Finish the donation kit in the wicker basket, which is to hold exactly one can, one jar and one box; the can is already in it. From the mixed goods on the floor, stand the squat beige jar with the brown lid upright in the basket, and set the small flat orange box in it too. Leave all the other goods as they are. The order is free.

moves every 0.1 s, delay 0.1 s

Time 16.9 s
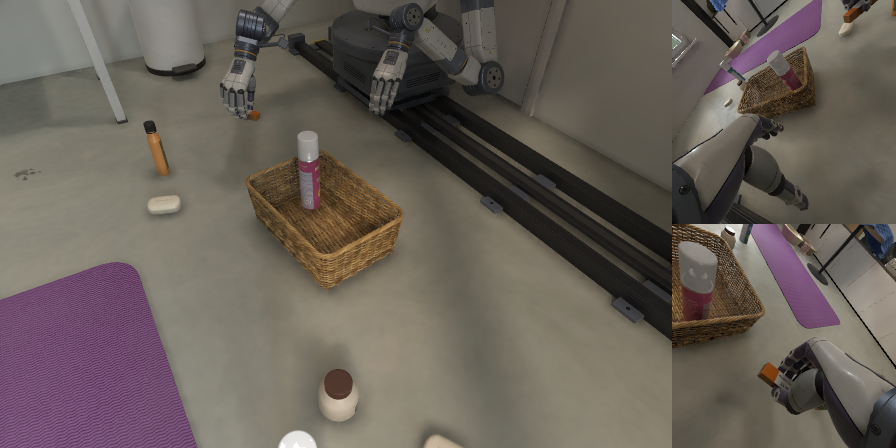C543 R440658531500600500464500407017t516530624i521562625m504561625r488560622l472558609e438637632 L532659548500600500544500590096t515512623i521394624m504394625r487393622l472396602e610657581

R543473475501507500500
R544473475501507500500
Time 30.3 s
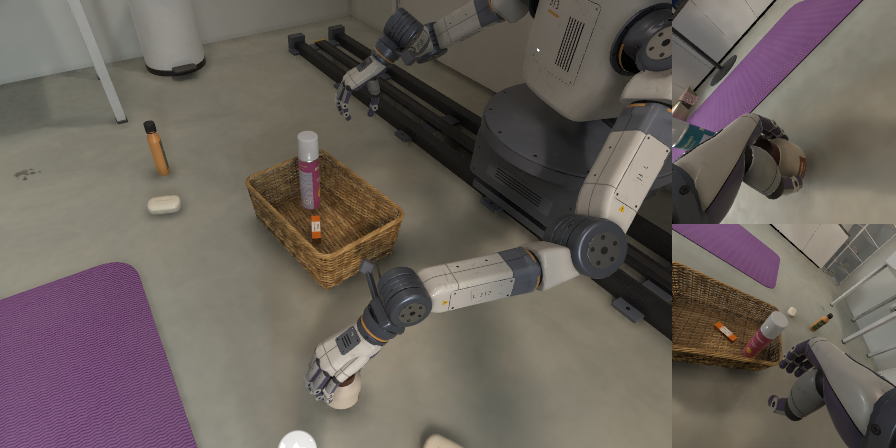C543 R514648512500600500402500478044t515517624i521576625m504576625r487577622l472579609e567633589 L501692358500600500593500536058t516490624i521421625m504414625r487416621l472422609e604641385

L500464543500496500500
L500466544500496499500
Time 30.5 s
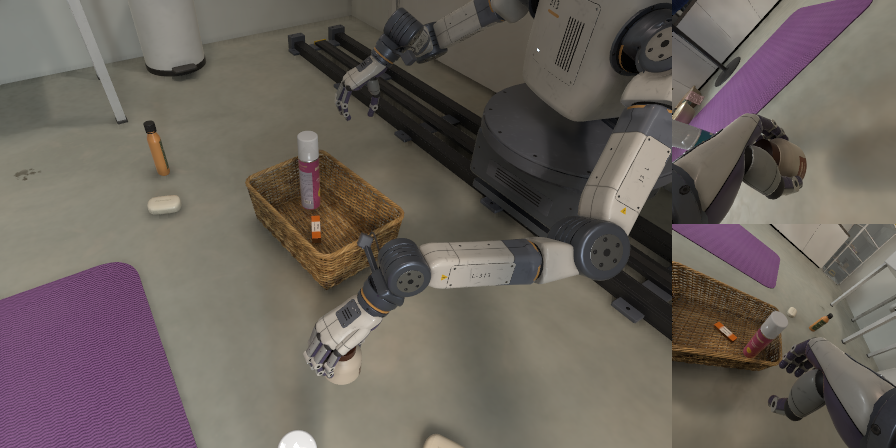C543 R514648512500600500402500478044t515517624i521576625m504576625r487577622l472579609e567633589 L501684366499600500592501539058t516490624i521421625m504414625r487416621l472422609e606642386

L500468544500496499500
L499468544500496500500e490501510
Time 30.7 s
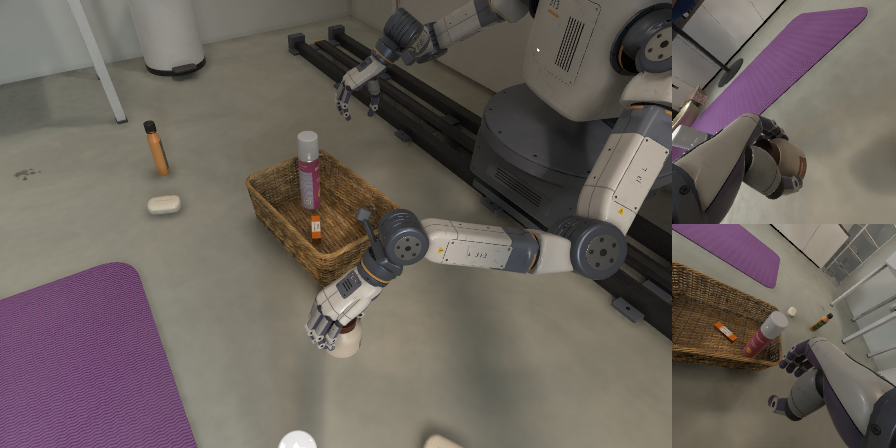C543 R514648512500600500402500478044t515517624i521576625m504576625r487577622l472579609e567633589 L501677375500600500591500542058t516490624i521421625m504414625r487416621l472422609e605644388

L499470546501496500500t499464492
L499473549501496499500
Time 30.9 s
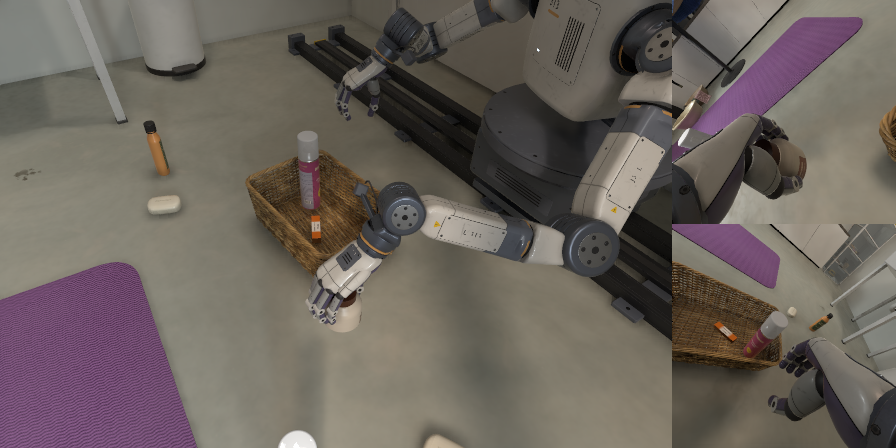C543 R514648512500600500402500478044t515517624i521576625m504576625r487577622l472579609e567633589 L501671384500600500590501545058t516490624i521421625m504414625r487416621l472422609e604644390

L500477552500496499500
L500481552500496500500
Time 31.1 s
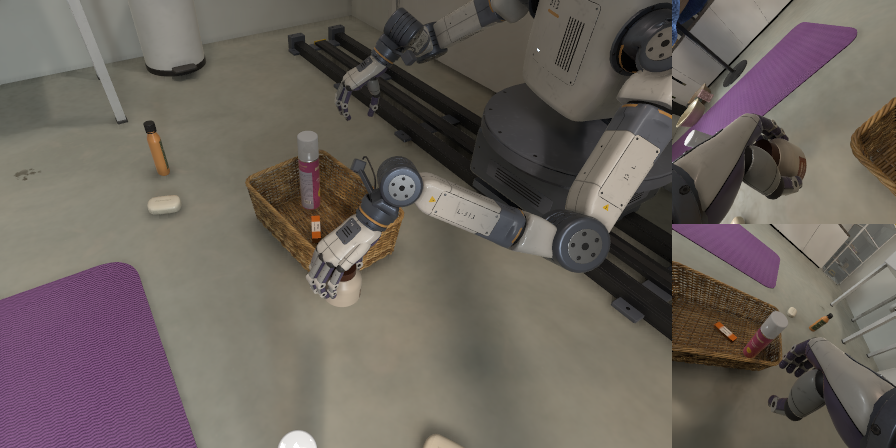C543 R514648512500600500402500478044t515517624i521576625m504576625r487577622l472579609e567633589 L501665394500600500588500547058t516490624i521421625m504414625r487416621l472422609e601644394

L501486553500496500500
L500492554500496499500
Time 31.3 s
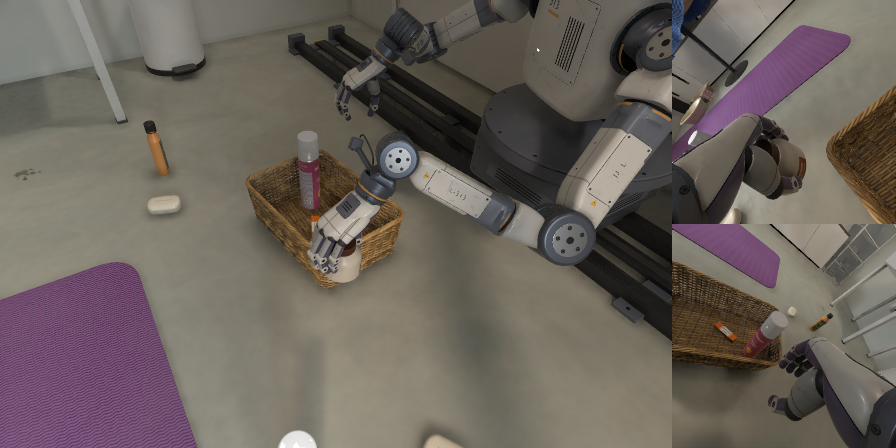C543 R514648512500600500402500478044t515517624i521576625m504576625r487577622l472579609e567633589 L501661404499600500586500550058t515490624i521421625m504414625r487416621l472422609e597645399

L500496555500496499500e484498523
L500499554500496500500e483492512
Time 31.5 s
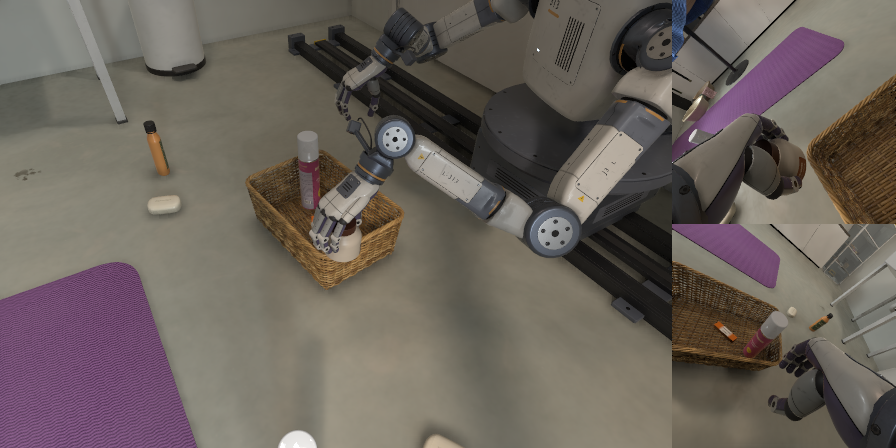C543 R514648512500600500402500478044t515517624i521576625m504576625r487577622l472579609e567633589 L501660416500600500585500553058t515490624i521421625m504414625r487416621l472422609e594646405

L500503553500496500500e483491512
L500505552500496499500e484496523
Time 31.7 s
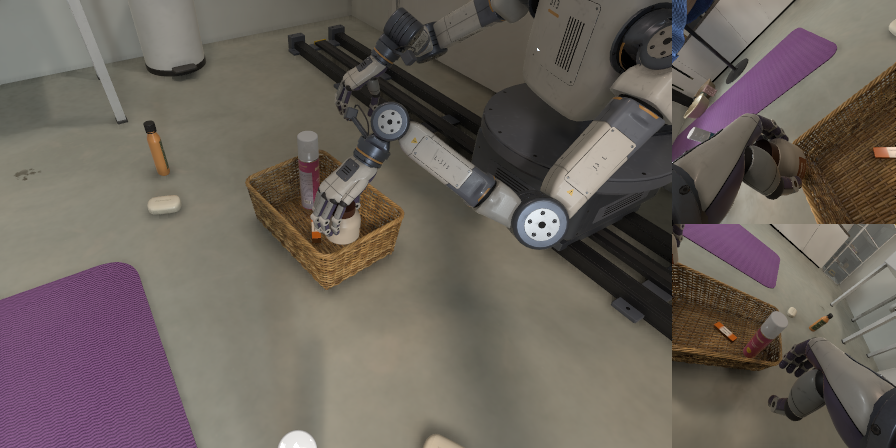C543 R514648512500600500402500478044t515517624i521576625m504576625r487577622l472579609e567633589 L501659427500600500583500555057t515490624i521421625m504414625r487416621l472422609e591645408

L501505550500496499500e487499531
L501504543500497500500
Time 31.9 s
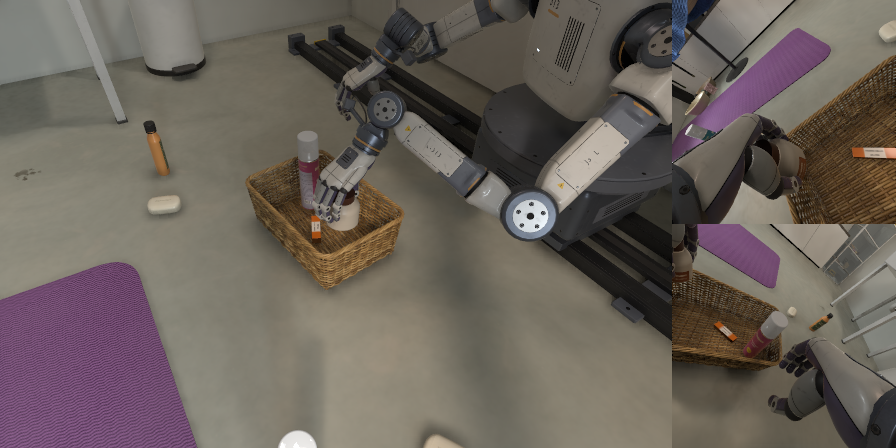C543 R514648512500600500402500478044t515517624i521576625m504576625r487577622l472579609e567633589 L501661438500600500582500558057t515490624i521421625m504414625r487416621l472422609e587644412

L500502532500498500500
L500501517
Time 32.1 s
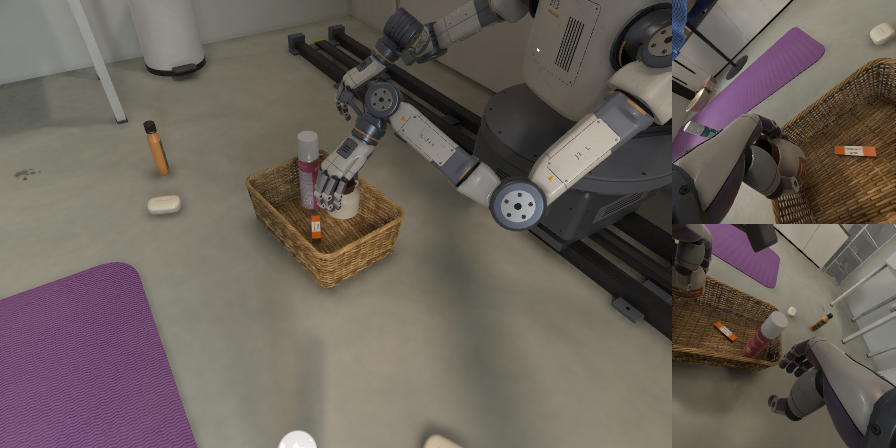C543 R514648512500600500402500478044t515517624i521576625m504576625r487577622l472579609e567633589 L501662447500600500580500560057t515490624i521421625m504414625r487416621l472422609e585644418

hold
hold
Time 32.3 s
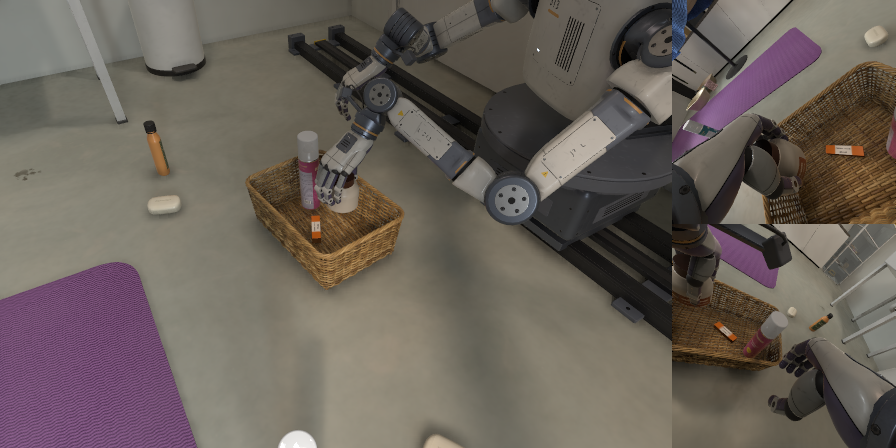C543 R514648512500600500402500478044t515517624i521576625m504576625r487577622l472579609e567633589 L501662452500600500580500561057t515490624i521421625m504414625r487416621l472422609e584644422

hold
L499511499
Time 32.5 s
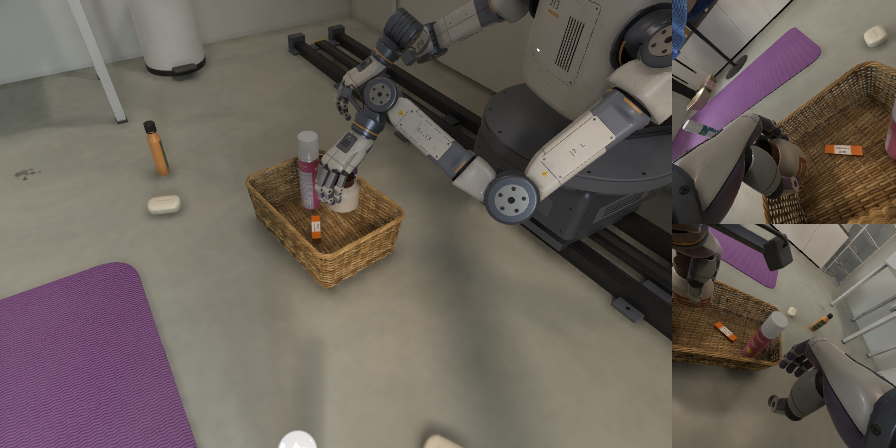C543 R514648512500600500402500478044t515517624i521576625m504576625r487577622l472579609e567633589 L501662452500600500580500561057t515490624i521421625m504414625r487416621l472422609e585644422

L499525500
L500540500
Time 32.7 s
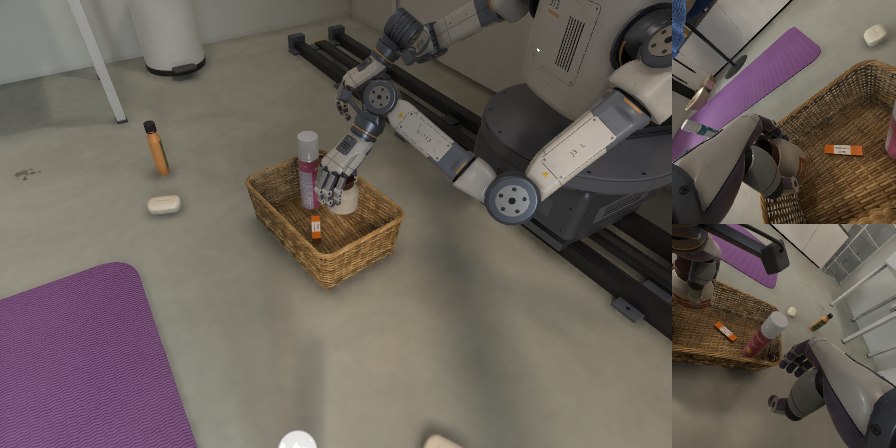C543 R514648512500600500402500478044t515517624i521576625m504576625r487577622l472579609e567633589 L501665452500600500580500560057t515490624i521421625m504414625r487416621l472422609e585644422

L500546501
L500552500e513510501
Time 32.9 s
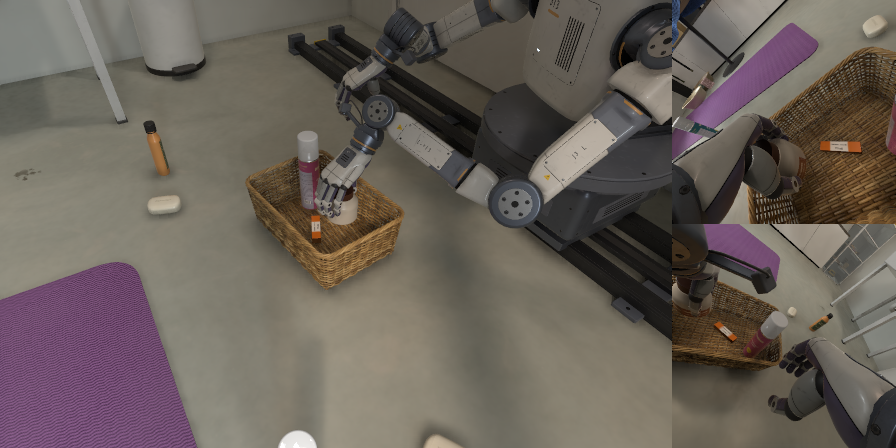C543 R514648512500600500402500478044t515517624i521576625m504576625r487577622l472579609e567633589 L501674452500600500580500560057t515490624i521421625m504414625r487416621l472422609e587646422

L499550501e510508502
L500543500e508506503
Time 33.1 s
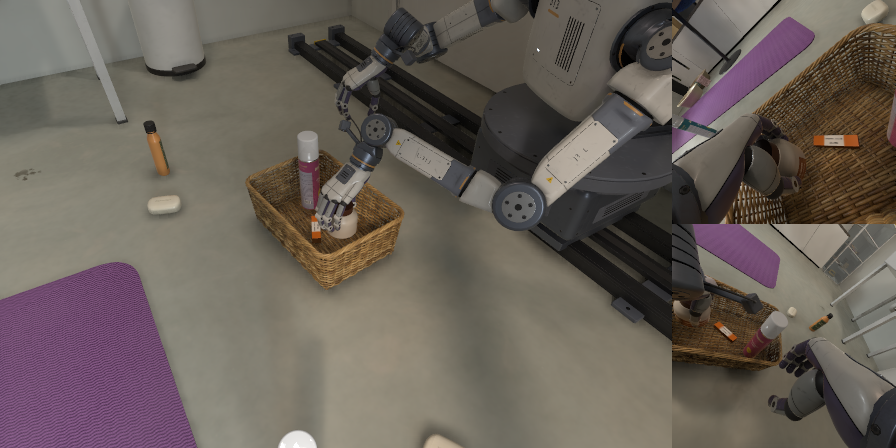C543 R514648512500600500402500478044t515517624i521576625m504576625r487577622l472579609e567633589 L501685452501600500580500560057t515490624i521421625m504414625r487416621l472422609e590649423

L500532500
L500523500
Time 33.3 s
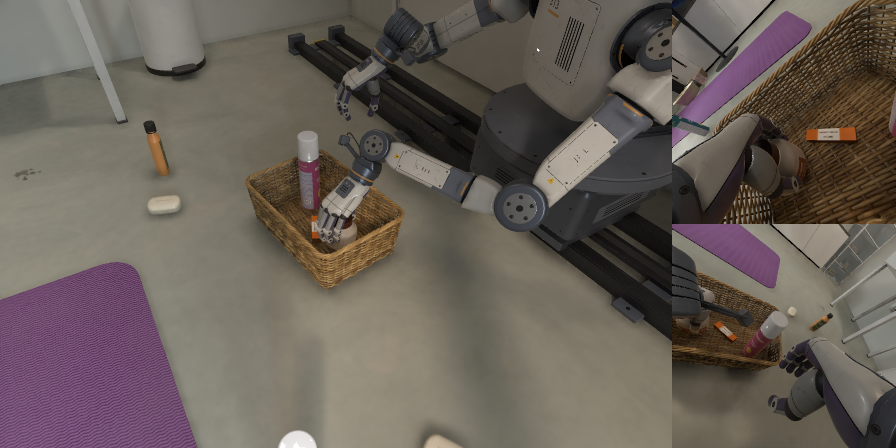C543 R514648512500600500402500478044t515517624i521576625m504576625r487577622l472579609e567633589 L501694452501600500580500560057t515490624i521421625m504414625r487416621l472422609e592650423

L499515500
L500507500
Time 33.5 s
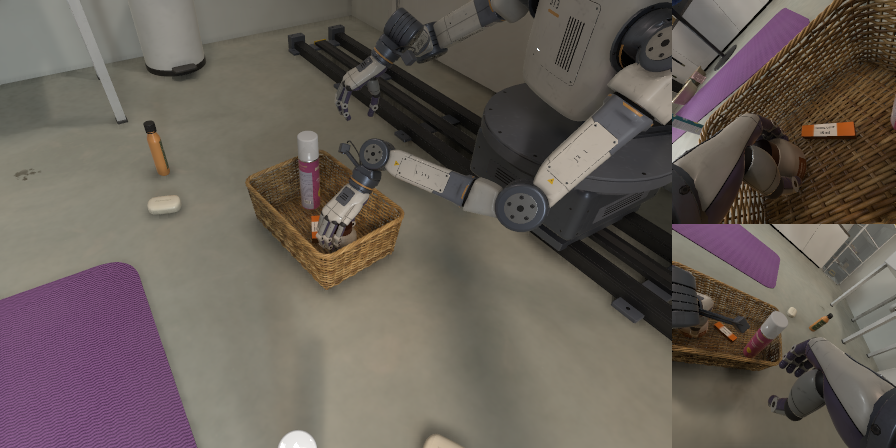C543 R514648512500600500402500478044t515517624i521576625m504576625r487577622l472579609e567633589 L501698452500600500580500560057t515490624i521421625m504414625r487416621l472422609e593651424

hold
hold
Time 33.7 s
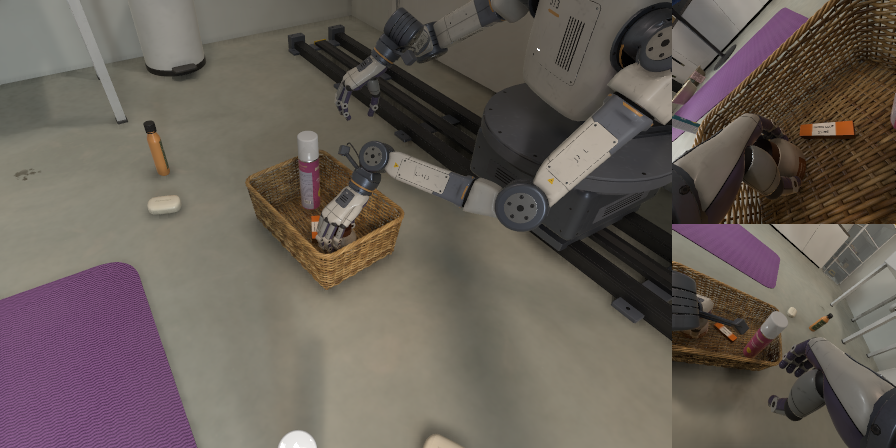C543 R514648512500600500402500478044t515517624i521576625m504576625r487577622l472579609e567633589 L500699452500600500580500560057t515490624i521421625m504414625r487416621l472422609e593651424

L500503500t501473496i499513498m501510499r501505500
Lt500491500i500504500m500504500r500502500
Lt500501500i500499500m500499500r500499500l500499500
L501501500t500503500i500497500m500497500r500497500l500496500
L501500500t500504500i500495500m500495500r500494500l500495500
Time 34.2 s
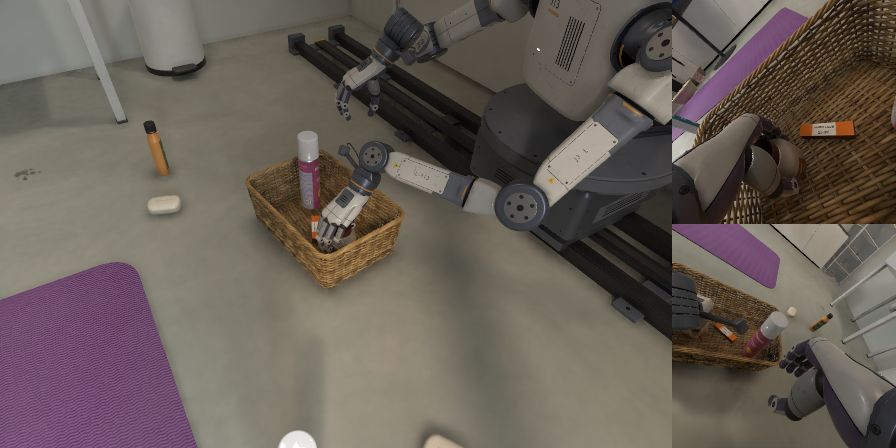C543 R514648512500600500402500478044t515517624i521576625m504576625r487577622l472579609e567633589 L500699452500600500580500560060t515492625i522421625m504413625r487415621l472422609e593651425

L501495500t500516499i500481500m500483500r501487500l500483497
L501484500t500517499i499479500m500482500r500483500l500481495
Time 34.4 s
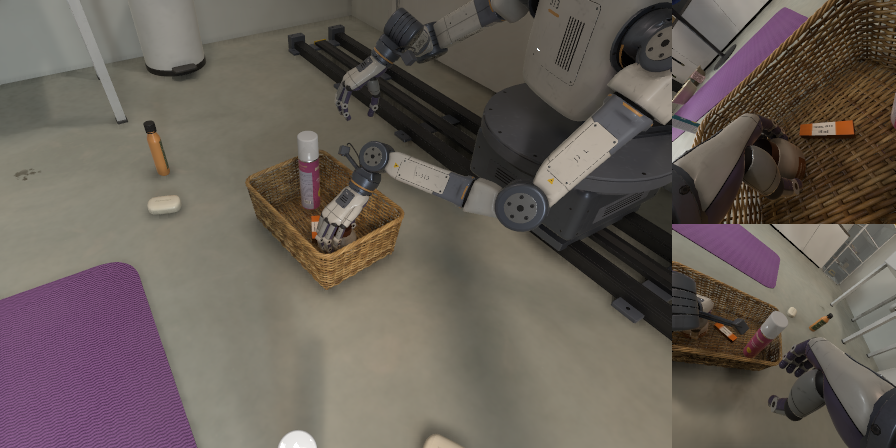C543 R514648512500600500402500478044t515517624i521576625m504576625r487577622l472579609e567633589 L501699452500600500580500560064t515494625i522418625m504411625r487412621l472418609e593651425

L501472499t500512500i499487500m500490500r500489500
L503460497t500503500i500496500m501500500
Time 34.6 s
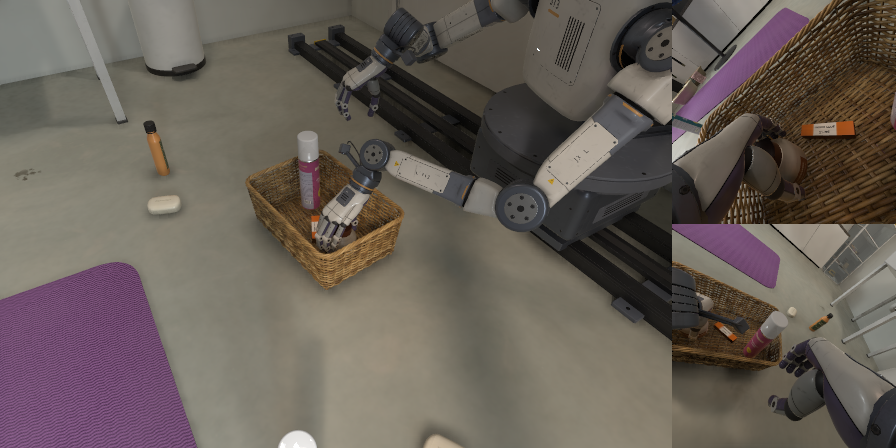C543 R514648512500600500402500478044t515517624i521576625m504576625r487577622l472579609e567633589 L501696452500600500580500560091t515506624i522402626m503397626r487401622l472405607e593651424

L507453494l500498499e496495487
L512449490e497495483
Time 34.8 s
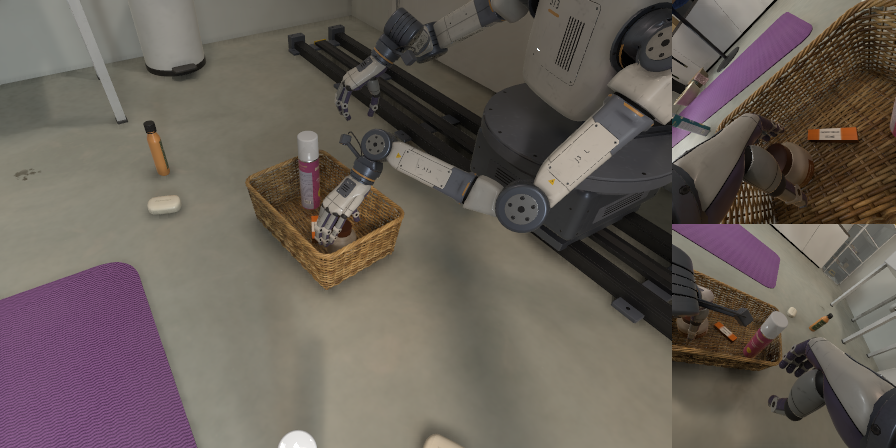C543 R514648512500600500402500478044t515517624i521576625m504576625r487577622l472579609e567633589 L501689451500600500580500560096t515510624i521398626m504396626r487397622l472400604e592650423

L516451486e499496483
L519454483i500498499e501496482
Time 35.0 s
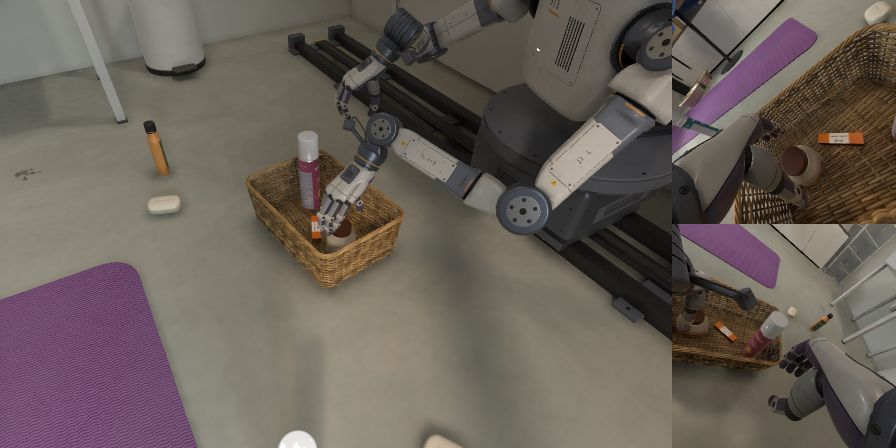C543 R514648512500600500402500478044t515517624i521576625m504576625r487577622l472579609e567633589 L504678450500600500580500560096t515509624i521400626m504397626r487397622l472398604e592649419

L522455481
L524457478
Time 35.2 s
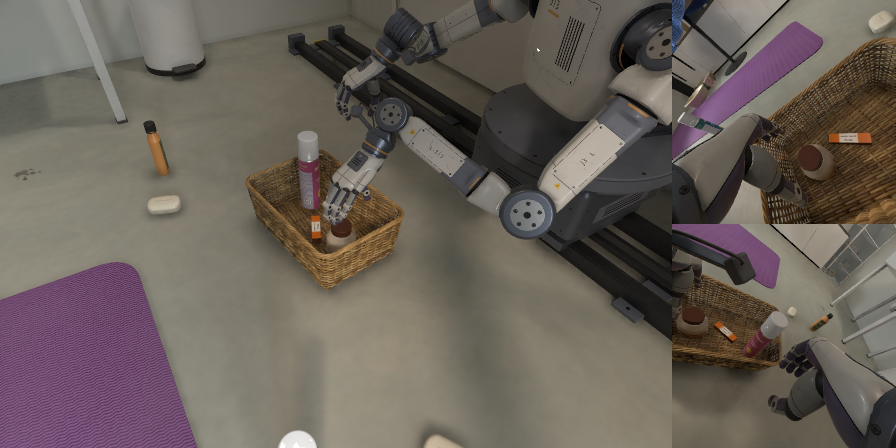C543 R514648512500600500402500478044t515517624i521576625m504576625r487577622l472579609e567633589 L508668446500600500580500560095t515509624i521400626m504397626r487397622l472398604e592648416

L525461478
L521468481i500496499
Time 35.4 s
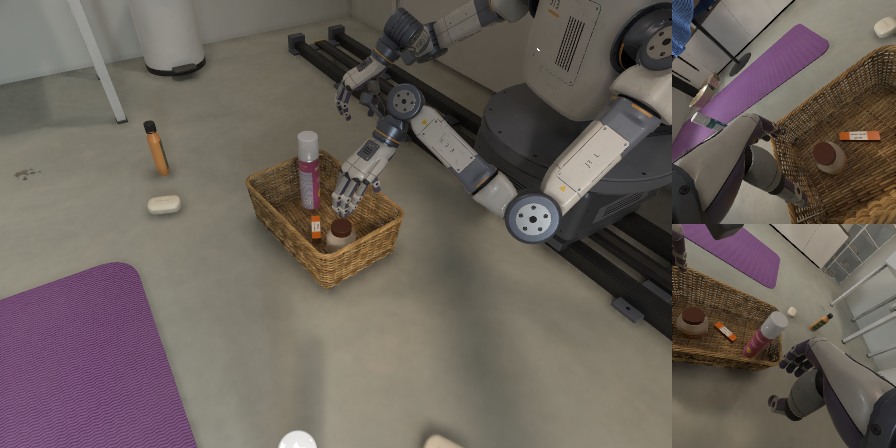C543 R514648512500600500402500478044t515517624i521576625m504576625r487577622l472579609e567633589 L513659442499600500580500560095t515509624i521402627m504397626r487397622l472398604e593648412

L515476486
L508488492
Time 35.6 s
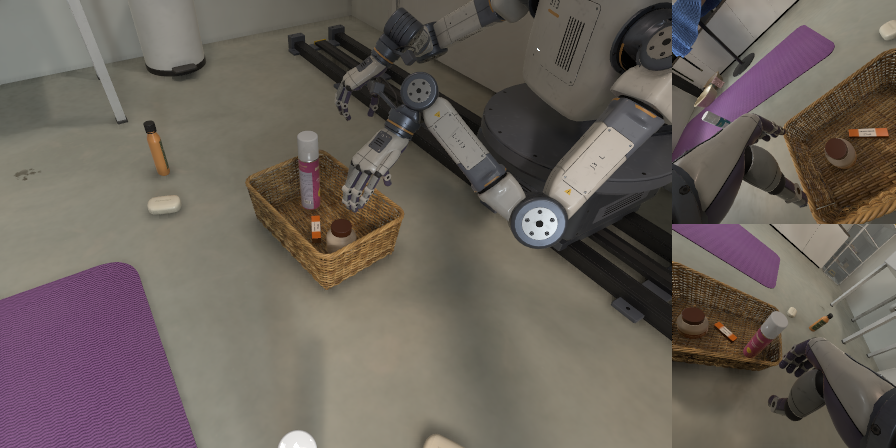C543 R514648512500600500402500478044t515517624i521576625m504576625r487577622l472579609e567633589 L517652438499600500580500560095t515509624i521401626m504397626r487397622l472398604e593647409

L503496497
hold
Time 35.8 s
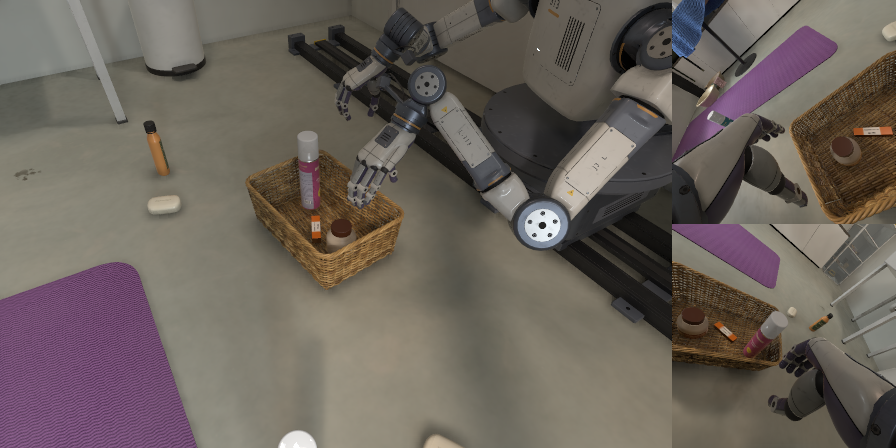C543 R514648512500600500402500478044t515517624i521576625m504576625r487577622l472579609e567633589 L519649436500600500580500560096t515509624i521398626m504397626r487397622l472398604e593646407

hold
hold
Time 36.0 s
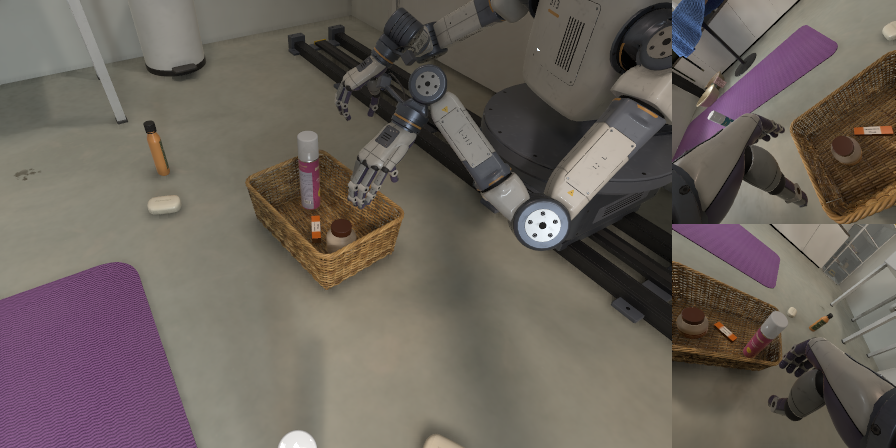C543 R514648512500600500402500478044t515517624i521576625m504576625r487577622l472579609e567633589 L520649436500600500580500560096t515509624i521398626m504397626r487397622l472398604e593646407

hold
hold
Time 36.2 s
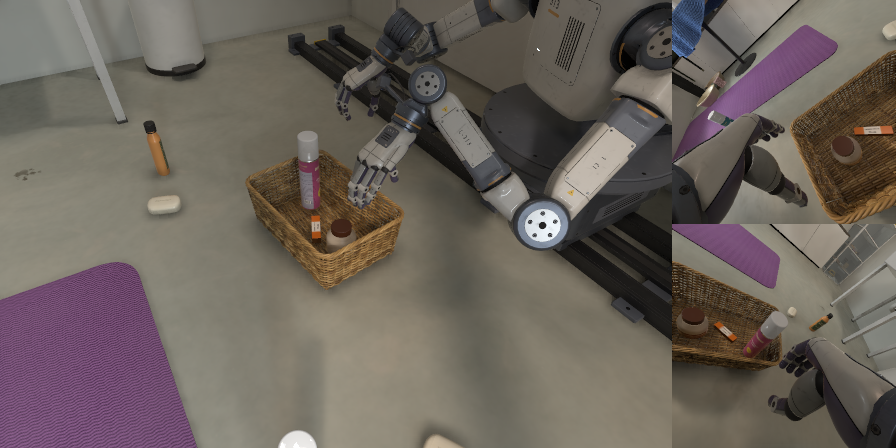C543 R514648512500600500402500478044t515517624i521576625m504576625r487577622l472579609e567633589 L520649436500600500580500560096t515509624i521398626m504397626r487397622l472398604e593646407

hold
hold
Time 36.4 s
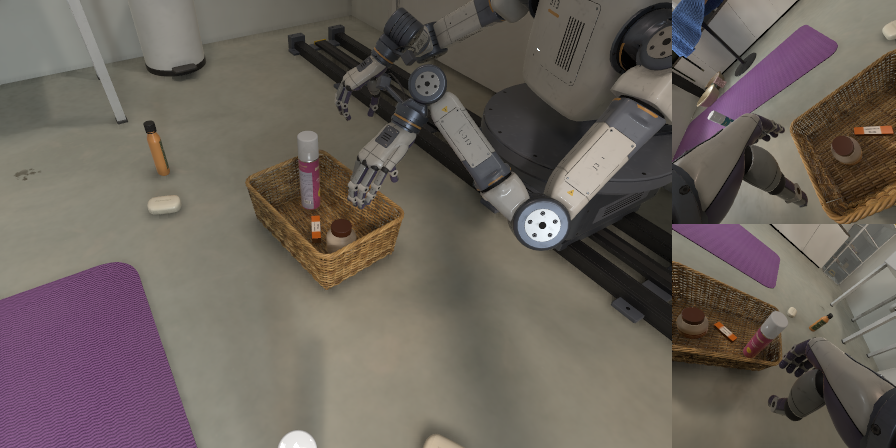C543 R514648512500600500402500478044t515517624i521576625m504576625r487577622l472579609e567633589 L520649436500600500580500560096t515509624i521398626m504397626r487397622l472398604e593646407

hold
hold
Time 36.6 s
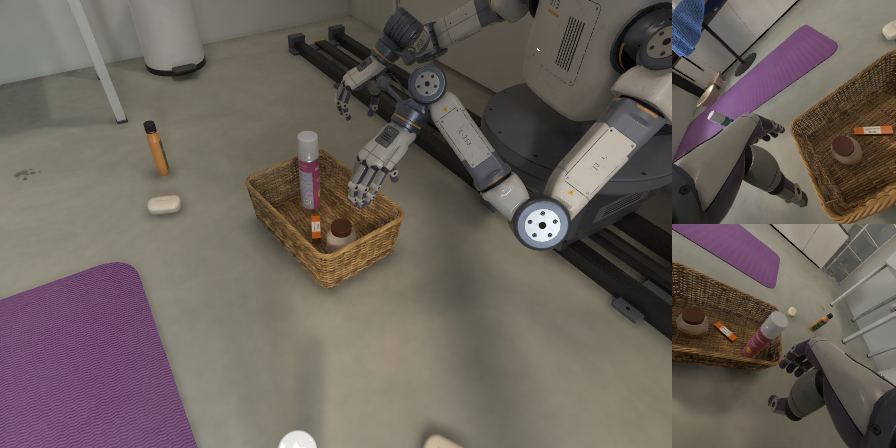C543 R514648512500600500402500478044t515517624i521576625m504576625r487577622l472579609e567633589 L520649436500600500580500560096t515509624i521398626m504397626r487397622l472398604e593646407

done
